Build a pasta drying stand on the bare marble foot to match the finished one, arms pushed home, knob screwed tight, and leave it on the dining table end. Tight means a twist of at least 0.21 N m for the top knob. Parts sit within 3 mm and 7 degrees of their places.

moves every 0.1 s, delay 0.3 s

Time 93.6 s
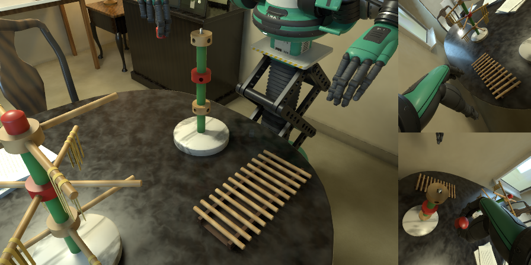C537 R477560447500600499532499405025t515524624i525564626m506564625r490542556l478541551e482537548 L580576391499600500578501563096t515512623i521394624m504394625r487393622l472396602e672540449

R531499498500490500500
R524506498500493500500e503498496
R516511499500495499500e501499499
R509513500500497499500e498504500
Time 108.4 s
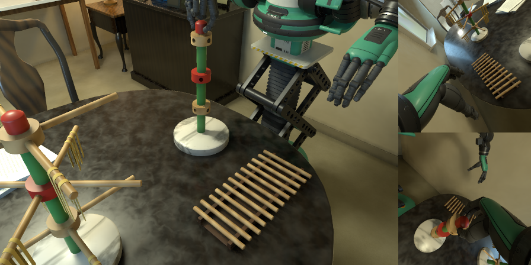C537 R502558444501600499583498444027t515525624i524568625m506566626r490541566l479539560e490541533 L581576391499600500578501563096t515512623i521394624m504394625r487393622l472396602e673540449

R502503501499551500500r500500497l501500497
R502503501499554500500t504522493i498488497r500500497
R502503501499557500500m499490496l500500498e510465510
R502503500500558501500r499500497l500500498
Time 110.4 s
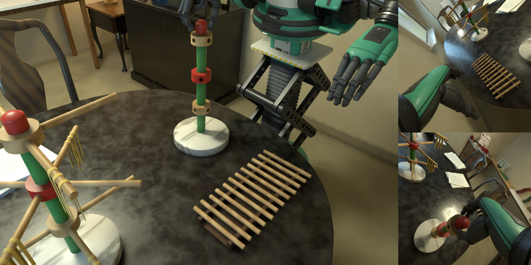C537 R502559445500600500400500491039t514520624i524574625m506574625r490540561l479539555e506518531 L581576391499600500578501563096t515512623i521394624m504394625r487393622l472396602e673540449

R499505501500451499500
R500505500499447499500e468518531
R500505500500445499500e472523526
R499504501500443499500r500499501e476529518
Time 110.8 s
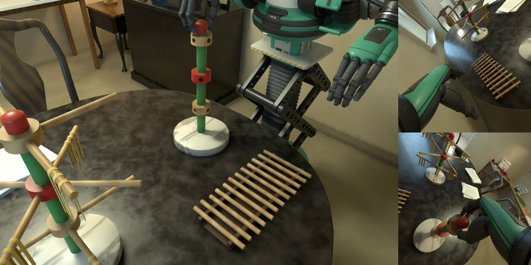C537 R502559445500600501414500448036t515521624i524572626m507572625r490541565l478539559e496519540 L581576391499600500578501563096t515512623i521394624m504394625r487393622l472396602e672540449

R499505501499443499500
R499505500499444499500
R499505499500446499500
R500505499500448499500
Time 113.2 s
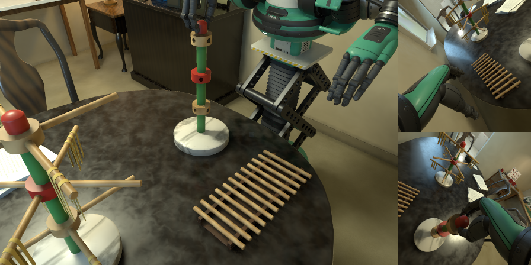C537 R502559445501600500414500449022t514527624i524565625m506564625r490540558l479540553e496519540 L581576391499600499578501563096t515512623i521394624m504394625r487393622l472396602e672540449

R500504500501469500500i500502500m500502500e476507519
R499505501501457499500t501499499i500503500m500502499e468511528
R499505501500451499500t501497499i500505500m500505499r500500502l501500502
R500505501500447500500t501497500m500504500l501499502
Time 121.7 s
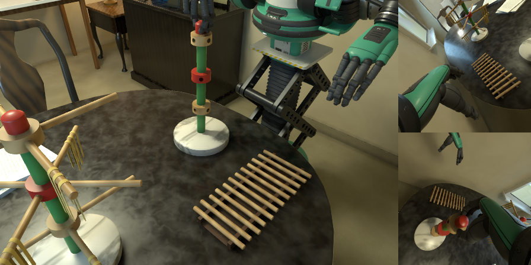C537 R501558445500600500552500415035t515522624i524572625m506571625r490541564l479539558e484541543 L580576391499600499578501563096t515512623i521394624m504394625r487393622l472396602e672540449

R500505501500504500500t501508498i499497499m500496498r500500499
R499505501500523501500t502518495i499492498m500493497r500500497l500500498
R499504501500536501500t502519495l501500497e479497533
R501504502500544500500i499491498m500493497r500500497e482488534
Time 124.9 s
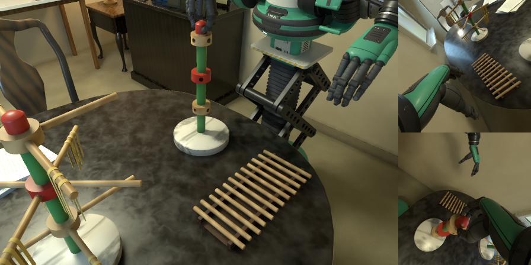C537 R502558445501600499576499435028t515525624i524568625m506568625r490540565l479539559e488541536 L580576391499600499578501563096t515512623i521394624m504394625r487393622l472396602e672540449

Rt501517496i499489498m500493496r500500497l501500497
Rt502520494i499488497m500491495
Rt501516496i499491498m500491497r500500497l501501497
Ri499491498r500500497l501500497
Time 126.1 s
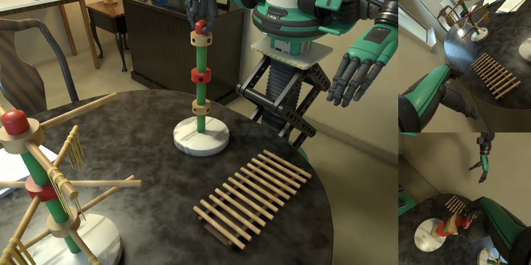C537 R502559445501600500584499445024t516527624i524567625m506566626r490540559l479540553e490541532 L580576391499600500578501563096t515512623i521394624m504394625r487393622l472396602e673540449

R500502501500530500500i498487496e481497529
R500502502499541500500r500501499
R500502502499546500500
R500502501499551500500e493476528
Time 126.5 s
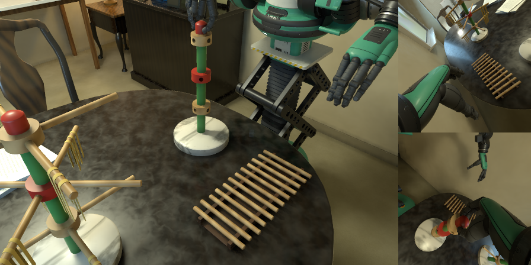C537 R502559445501600500579500438023t515528624i524567625m507565625r490542557l478541552e489541535 L580576391499600500578501563096t515512623i521394624m504394625r487393622l472396602e672540449

R501502501499554500500
R501502501499556500500
R501502500500557500500e519464498
R501502500500557501500
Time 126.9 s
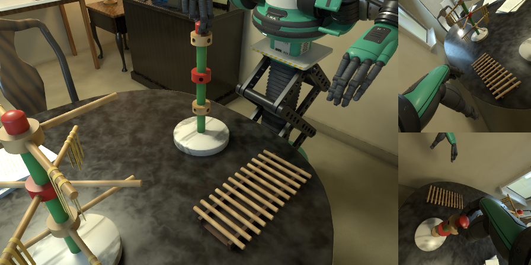C537 R502559445501600500525500403023t515528624i524566625m507566625r490542556l478541551e482536548 L580576391499600500578501563096t515512623i521394624m504394625r487393622l472396602e672541449

R500502500500556501500
R500502500500554501500e534479470
R500502500500550501500t502517495i498490497m499491496
R500502500500545501500t501506499i499497499m500497499
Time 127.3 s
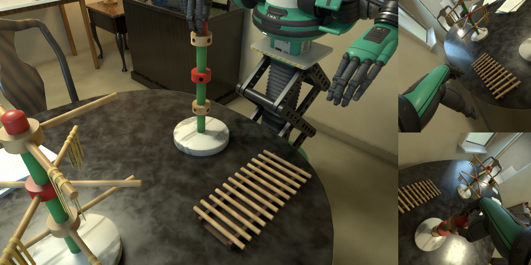C537 R502559445501600500447500415023t515528624i524566625m507566625r490542556l478541551e489522548 L580576391499600500578501563096t515512623i521394624m504394625r487393622l472396602e672540449

R500502500500536501500t501500500i500501500m500501500
R500502500501508501500t500499500i500502500m501502500
R500504501501479500500i500502500m500502500e482507512
R499506502501461499500t501499500i500503500m500502500e469509526
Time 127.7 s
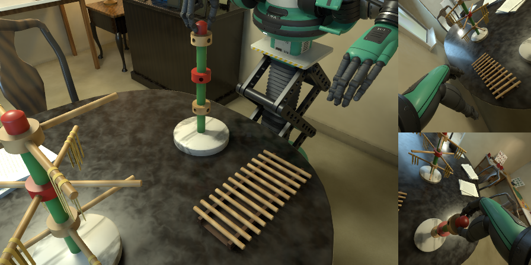C537 R502559445500600499404500471024t515527624i524566625m506565625r490542556l478541551e502517536 L581576391499600500578501563096t515512623i521394624m504394625r487393622l472396602e673540449

R499506501500454499500t500497500i500504500m500505500r500499501l500499501
R499505501500449500500t500496500r500497503l501498503
R500505501500446500500t500498500i500501500m500502499r500499506l501498505
R500505501500444499500r500499505e474527520
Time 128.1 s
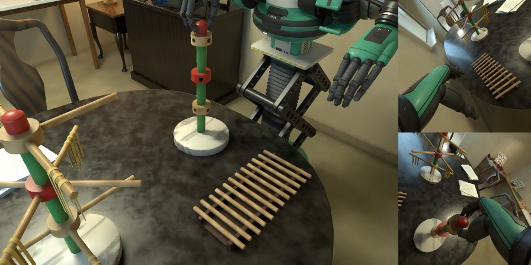C537 R502559445500600500410500456029t515525624i524569625m506569626r490542556l478541551e498519538 L581576391499600500578501563096t515512623i521394624m504394625r487393622l472396602e672540449

R500505500500443499500e480530511
R499505500500443499500r500500502l500500502e487532498
R499505500500444499500r500500502e495530485
R500506499500447499500r500500502l500500502e503526477
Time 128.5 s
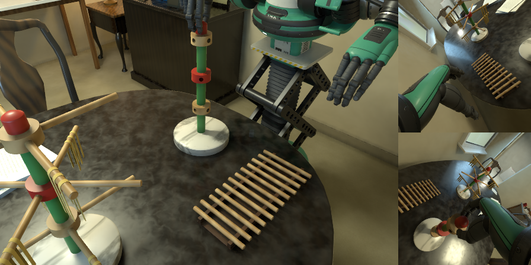C537 R502559445500600500466500406035t515521624i524572625m507572625r490540562l479539556e485528549 L581576391499600500578501563096t515512623i521394624m504394625r487393622l472396602e672540449

R501505499500450498500t500503500i500498500m500498500r500500503l500500502e512516468
R501505499500455499500t500505500i500495500m500496500
R501505500500462499500m500496500
R501506501500477500500t500504500i500499500m500496500
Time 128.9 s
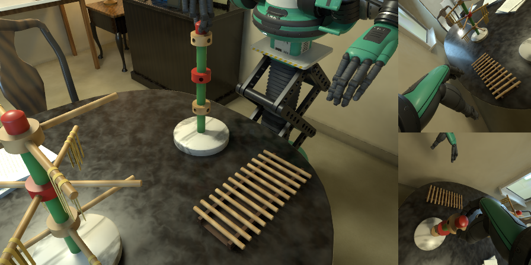C537 R501558445500600499544500410035t515522624i524572625m507572625r490540564l479539558e483539545 L580576391499600499578501563096t515512623i521394624m504394625r487393622l472396602e672540449

R500505501500494500500t500501500i500501500m500501500
R499504501500514500500t501509498i499495499m500497499r500500499
R499505501501530500500t502518495i499490498m499492497r500500497l501500497
R500505501500541500500e480492533
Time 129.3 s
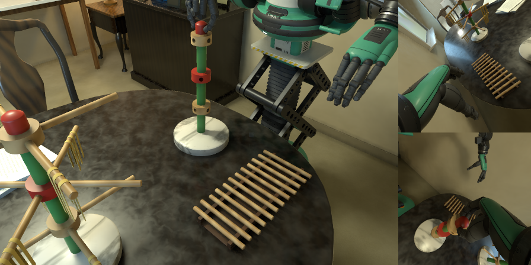C537 R502558445501600499583498445028t515525624i524568625m506568625r490540566l478539559e490542533 L581576391499600500578501563096t515512623i521394624m504394625r487393622l472396602e673540449

R500505501500547501500t502518495i498489497m500491497r500500497
R500505501500551501500t503520494i498488497m500491497r500500497l501500498
R500505500499554500500t503522492i498487496m500489496r500500497l501500498e499474521
R500505500499556500500r500500497l500500498e508467512
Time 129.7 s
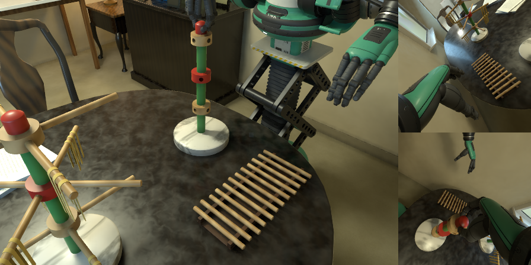C537 R502558445501600500558499419024t515528624i524568625m506567625r490540564l479539557e484541541 L580576391499600500578501563096t515512623i521394624m504394625r487393622l472396602e673540449

R500505500500557500500m500490496r500500497l500500498e517466498
R500505499500557500500l500500498e524468485
R500505499500556501500e529474476
R500505499500554501500r499501498l500501499e533480470
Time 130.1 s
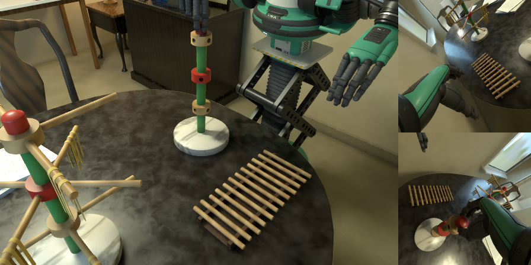C537 R502558445501600500486500401023t515529624i525568625m506567625r491540560l479539555e484530550 L581576391499600500578501563096t515512623i521394624m504394625r487393622l472396602e672540449

R499505499500550501500t502517495i498491498m500493498r500501499e534487467
R499505499500544501500t501506498i499497499m500498499e532494469
R499505500500535500500t501500500i500501500m500501500r500499501l500499501e523503473
R499505500500508500500t501500500i500502500m500502500r500499501
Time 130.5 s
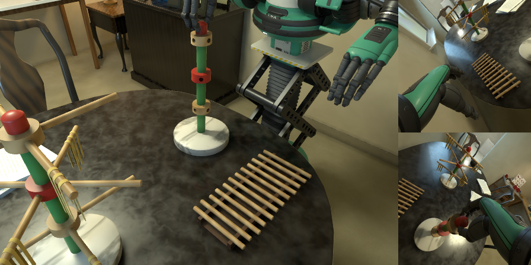C537 R502559445500600500419500442023t515528624i525567625m506566624r490540558l479539553e495519542 L581576391499600500578501563096t515512623i521394624m504394625r487393622l472396602e673540449

R499505500500479500500t501499500i500503500m500502500
R499506501501461500500t501499500i500503500m500503500
R499505502501454499500t500499500
R500505501500449499500m500501500
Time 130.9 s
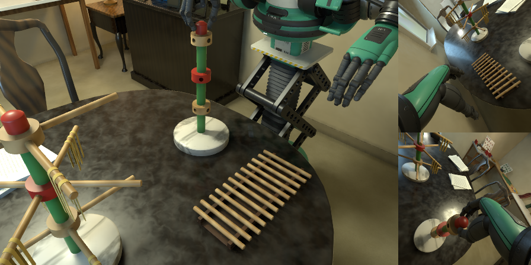C537 R502559445500600500402500482028t514525624i524568625m506568624r490540558l479539553e503519533 L581576391499600500578501563096t515512623i521394624m504394625r487393622l472396602e672540449

R500505500500445499500
R501505500500443499500t500499500i500501500r500500502l501500502
R500504500500442499500t500498500m500501500r500500503l500500503
R499504500499442498500m500501501l500499503
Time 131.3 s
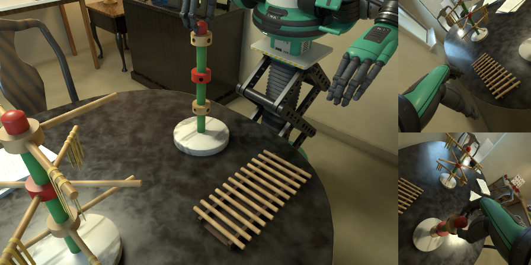C537 R502559445500600500431500427032t515524624i524571625m506570624r491539559l479539553e491523544 L580576391499600500578501563096t515512623i521394624m504394625r487393622l472396602e672540449

R499504499499443498500i499500500r500500502l500500502e496527488
R500505499499446499500m500501500r500500502l501500502
R501504499499450499500t500502500i499498500m500498500r499501504l500501503e512512471
R501505500500456499500t500504500i500496500m500495500e518505467
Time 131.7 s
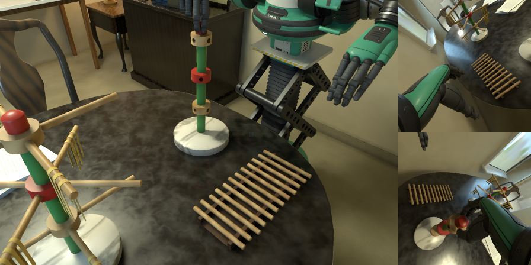C537 R502558445500600501506501400034t515522624i524572625m506571625r491539561l479539556e482536549 L580576391499600499578501563096t515512623i521394624m504394625r487393622l472396602e673540449

R500504500500463499500i500496500e521500469
R500504500500477499500t500504500i500501500m501500500r500500501e517498478
Rt500503500i500502500m500501500
Rt500502500i500498500m500497499
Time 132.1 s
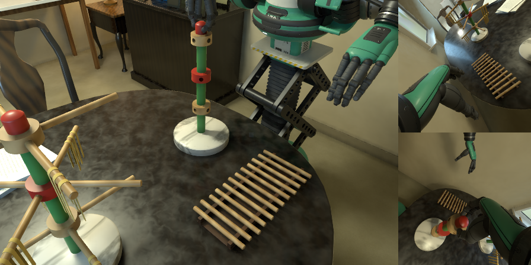C537 R502558445500600499571499429031t515524624i523570625m506569625r490540565l478539559e486542538 L580576391499600500578501563096t515512623i521394624m504394625r487393622l472396602e673540449

Rt501511497i499492499m499492498r500500498l501500498
Rt502520494i499488497m499488496r500500497
R500505500t502523492i499488496m500487495r500500497l501500497
Rt502524492i499488497m500487495r500500497
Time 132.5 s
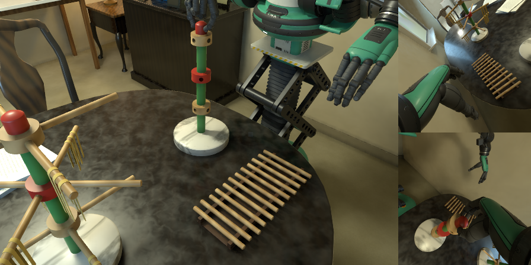C537 R502558445501600499584499445028t515527624i524570625m506569625r490540566l478539559e491541532 L580576391499600500578501563096t515512623i521394624m504394625r487393622l472396602e673539449

R500505501500501500500t502519494i499490498m500489496r500500497l501500498
R500505501500509500500t501517495i498492498m500490497r500500497l500500498
R500505500500518500500r500500497l500500498
R499505501500524500500t502517495l500500498
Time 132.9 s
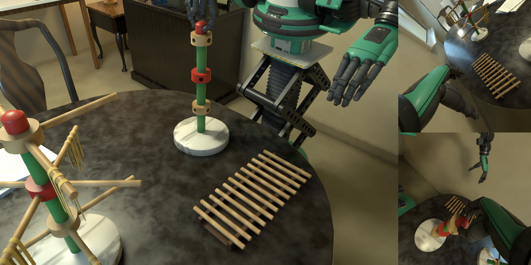C537 R502558445501600499584499445024t515528624i524567625m506567625r490540562l479539556e491541532 L580576391499600500578501563096t515512623i521394624m504394625r487393622l472396602e673540449

R499505501500526500500t502519494i499491497r500501497l500501498e486495522
R500505500500528500500t502520494i499490498m499488496l500501498
R500505500500531500500t503522493i498489497m499487495
R500505501500533500500t503525492i498488497m499486495r500501499l500501499
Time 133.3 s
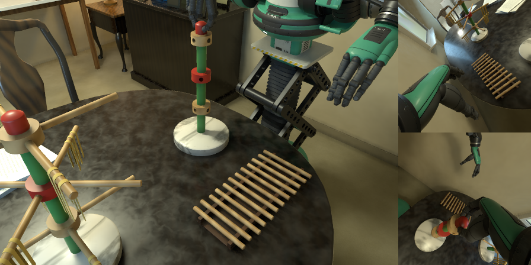C537 R502558445501600500570499428024t515528624i524567625m507567625r490540559l479540554e486542538 L581576391499600500578501563096t515512623i521394624m504394625r487393622l472396602e673540449

R500505501500534500500t503525491l500501499
R500505500500535501500r500502499e501481514
R500505500500535501500i498487496e505477510
R499505500500536500500t502521493i498489497m500488496e509476503
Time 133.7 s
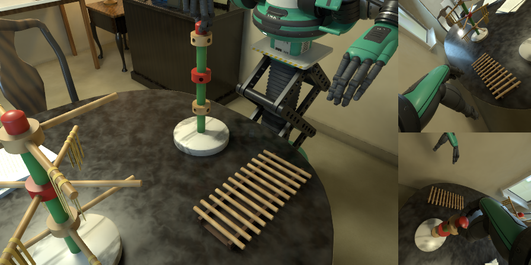C537 R502558445501600500532499405024t515528624i524567625m506567625r490541557l478541552e482538547 L581576391499600499578501563096t515512623i521394624m504394625r487393622l472396602e673540449

R499505500500537500500e512477498
R500505500500537500500e515479491
R500505500500537500500e517481487
R500505500500536500500e519483484
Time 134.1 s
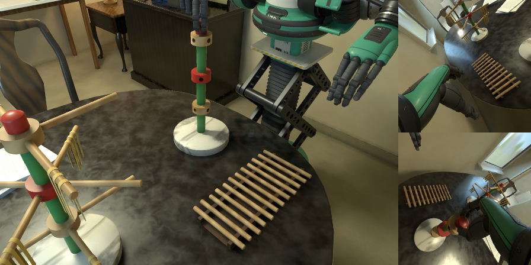C537 R502558445500600499482500402024t515528624i524567625m506567625r490543556l478542551e484529550 L581576391499600499578501563096t515512623i521394624m504394625r487393622l472396602e673540449

R500505500500535500500e521485481
R500505500500533500500e522488480
R499505500501531500500
R499505500501529500500
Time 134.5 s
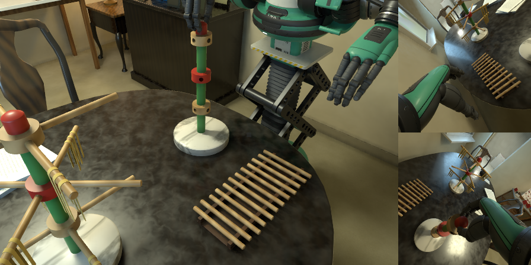C537 R502558445500600499434500424024t516528624i524567625m507567626r490543556l478542551e491521546 L581576391499600499578501563096t515512623i521394624m504394625r487393622l472396602e673540449

R500505500500528501500t502524492i498488497m499488495
R500505500500525501500t502526491m499487495
R499505500500522500500t501520494i499491497m499490496
R499505501500513500500t500507499i500497499m500497499
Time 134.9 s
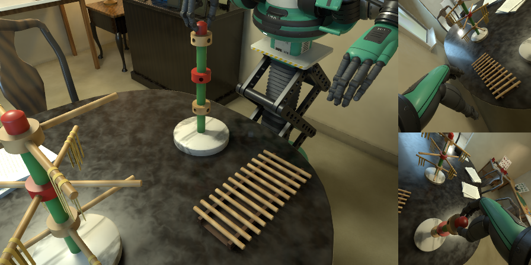C537 R502559445500600500408500462024t516527624i524567625m507566625r490543556l478542551e499518537 L581576391499600500578501563096t515512623i521394624m504394625r487393622l472396602e672540449

Rt500499500i500501500m501500500
Rt501499500i500502500m501501500
R500505501500500500500t501499500i500502500m500502500
Rt500499500i500503500m500503500
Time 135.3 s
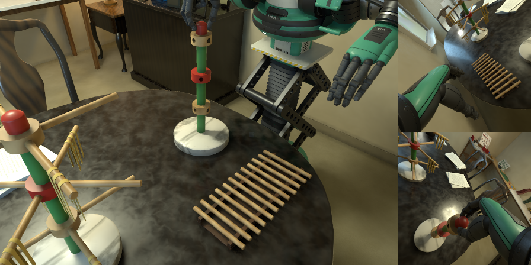C537 R502559445500600500400500491025t515527624i524567625m506566625r490543556l478542551e506518531 L581576391499600500578501563096t515512623i521394624m504394625r487393622l472396602e672540449

Rt500497500i500504500m500504500
Rt500496499i500502500
Rt500498500m500502500r500499502l500499501
R500505500r500499504l500499503
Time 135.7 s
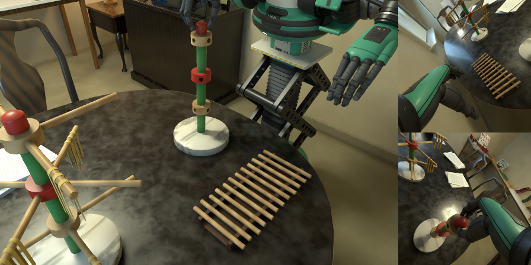C537 R502559445500600500400500492031t516524624i524570625m507569626r490543556l478542551e506518531 L580576391499600500578501563096t515512623i521394624m504394625r487393622l472396602e672540449

R500505500500498500500
R500505500500485500500r500499506l501499506
R500504500500471500500t499500500i500501500l501500503
R499505501500461499500r500499505l500500503
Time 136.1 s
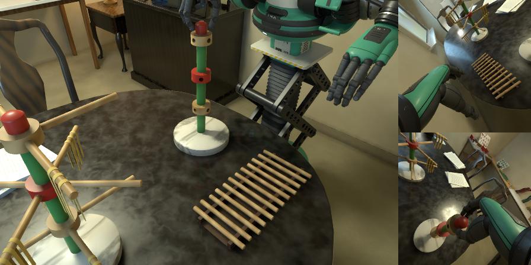C537 R502559445500600500400500491035t516521624i524571625m507572626r490542559l478540553e506518531 L580576391499600500578501563096t515512623i521394624m504394625r487393622l472396602e672540449

R499505501500455499500r500500502l500500502
R499505501500450500500r500500502e469513531
R500505501500447500500
R501504501500445499500
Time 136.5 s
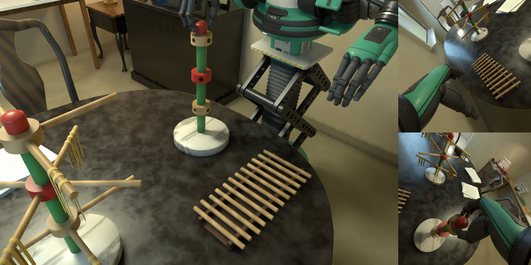C537 R502559445500600500414500449035t515522624i524572625m507572626r490540565l478540557e498519538 L581576391499600500578501563096t515512623i521394624m504394625r487393622l472396602e673540449

R500505500500444499500l500499501
R498505500500445499500
R499505500500446499500e494528490
R500505500500449499500l501500500e502521481
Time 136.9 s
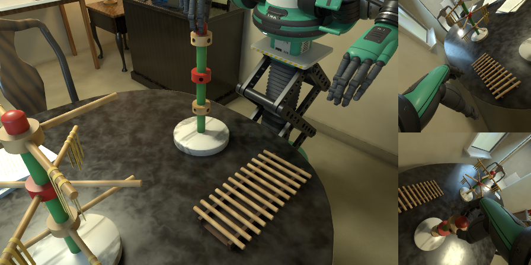C537 R502558445500600500474500403036t515522624i524572625m507572626r490540566l478540559e486527549 L581576391499600500578501563096t515512623i521394624m504394625r487393622l472396602e673540449

R500505499500452499500t500503500i500497500m499496500
R500505499500457499500t500505500i500495500m499494500
R500505500500463499500t500505500m500494500
R501506500500477499500t500504500i500495500m500499499
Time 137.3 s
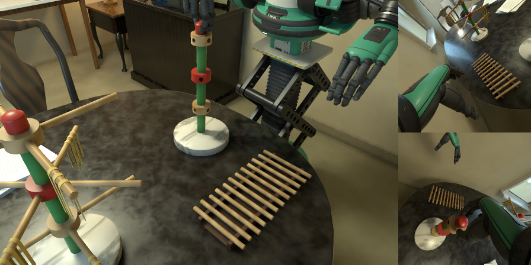C537 R502558445500600500548500412035t515522624i524572625m507572626r490540566l479539560e483539546 L580576391499600499578501563096t515512623i521394624m504394625r487393622l472396602e673540449

Rt500501500i499500500
Rt501509498i499496499m500494498r500500499l500500499
Rt502518495i499493498m500490497r500500497l500500497
Rt502519495i499491498m500489497
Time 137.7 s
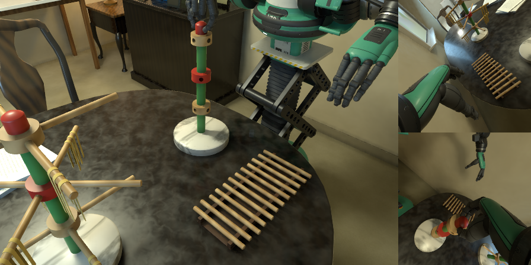C537 R502558445501600499580499440027t515525625i524568626m506568625r490540566l479539560e489542534 L581576391499600500578501563096t515512623i521394624m504394625r487393622l472396602e673540449

R500504501t502520494i499490497m500488496r500500497l501500497
R500504501500502500500t502517495i499492498m499490497r499500497
R500504501500509500500l501501498
R500504501500517500500r500500497l500500498
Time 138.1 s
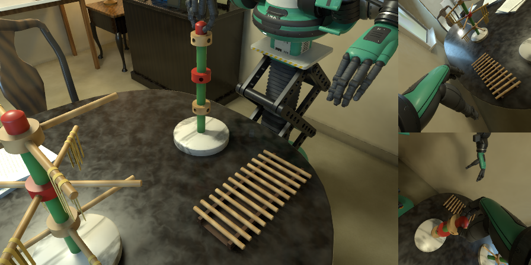C537 R502558445501600500580499440024t515527624i524567625m506567625r491540563l479539557e489542534 L580576391499600500578501563096t515512623i521394624m504394625r487393622l472396602e672540449

R500504501500523500500l500500498e487497522
R500504501500526500500t502519494i498491497r500501497l500500498e488493522
R500504501500528501500l500501498e490492522
R500504501499530501500t502521493i498490497m500489496r500501498e492489520
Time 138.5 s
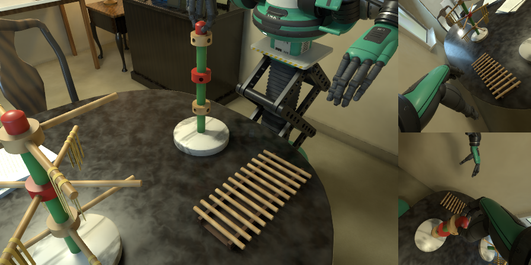C537 R502558445501600500569499428024t515528624i524567625m505566625r490540560l479539554e487542537 L580576391499600500578501563096t515512623i521394624m504394625r487393622l472396602e672540449

R500504501499531500500t502517495i499492498m501491497r500501498l500501499e494487518
R500505500500533500500l500501499e499484514
R500505500500534500500r499501499e502482510
R500505500500535500500r499501499l500501499e506478506
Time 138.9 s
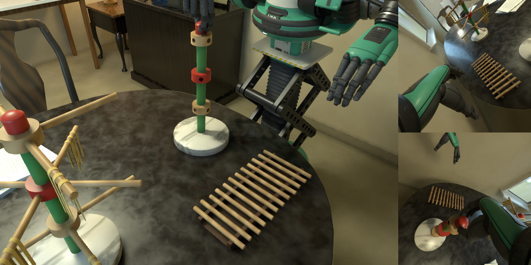C537 R502558445500600499534499406024t515528624i524567625m505566625r490541557l479540552e482539546 L581576391499600500578501563096t515512623i521394624m504394625r487393622l472396602e673540449

R500505500500536500500m499490496
R500505500500536500500
R500505500500536500500r500501500
R500504500500536500500
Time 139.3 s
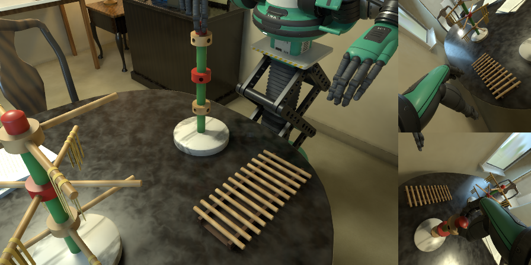C537 R502558445500600499485499401024t515528624i524567625m507567626r490542556l478542551e483531550 L581576391499600500578501563096t515512623i521394624m504394625r487393622l472396602e673540449

R500504500500535500500t503520494i498491498m500489496e520482484
R500505500500534500500t504522492i498489497m500488495e522483482
R500505500500533500500t505525491i498488497m500487495
R499505500500530500500t506525491
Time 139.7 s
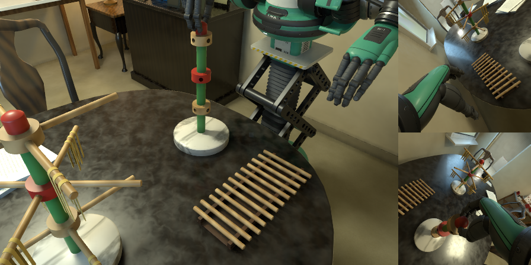C537 R502559445500600499438500421024t513528624i524567625m506566625r490543556l478542551e489524547 L581576391499600500578501563096t515512623i521394624m504394625r487393622l472396602e673540449

R499504501501522501500t507525491i498489497
R499504501501514501500t508526491
R499505501500510500500
R500505501500509499500
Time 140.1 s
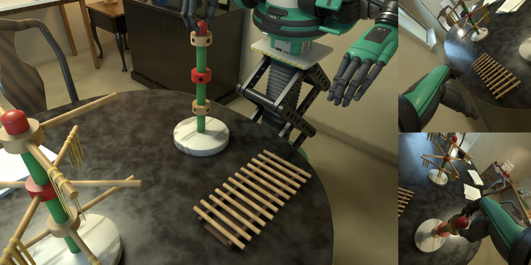C537 R502559445500600499410500456023t511528624i525565625m507566625r490543556l478542551e497519539 L581576391499600500578501563096t515512623i521394624m504394625r487393622l472396602e673540449

R500505500500509500500t510526491
R500505500500510500500
R500505500500514500500
R500505499500517500500t508520494i498492498m499492497
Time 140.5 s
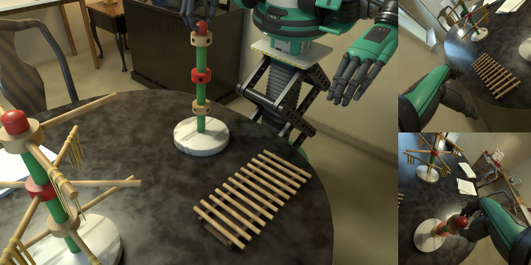C537 R502559445500600500405500470023t511528624i525566625m507565625r490543556l478542551e500518536 L580576391499600499578501563096t515512623i521394624m504394625r487393622l472396602e672540449

R500501500500497500500t503507499i499497499m500497499 L500501500
Rt501499500i500501500m500501500
Rt500498500m501501500
Ri500501500m500502500
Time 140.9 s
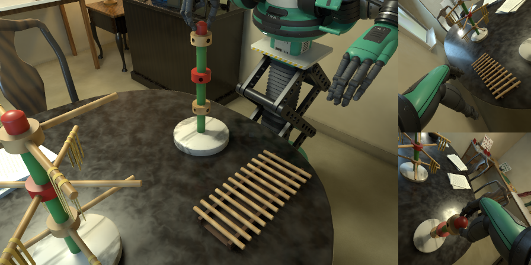C537 R502559445499600500401499487023t510528624i525566625m506565625r490543556l478542551e504519532 L581576391499600499578501563096t515512623i521394624m504394625r487393622l472396602e672540449

Rt500499500i500502500m500503500
Rt501495500i500505500m500505500r500499501l500499501
Rt502499500i500502500m500502500r500500503
Rt502495500i499506500m500505500r500500504l501498505
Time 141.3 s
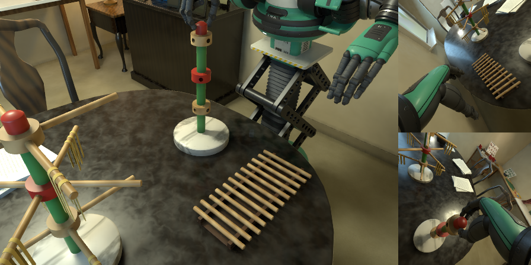C537 R502558445500600499403499478027t511525624i525568625m507567625r490543556l478542551e502518534 L580575391499600500578501563096t515512623i521394624m504394625r487393622l472396602e672540449

R500504501t502497500i499503500m500504500r500499503l501499504
Rt502497500r500497504l501499506
R500504500r500498504
Rr500499505l500499504
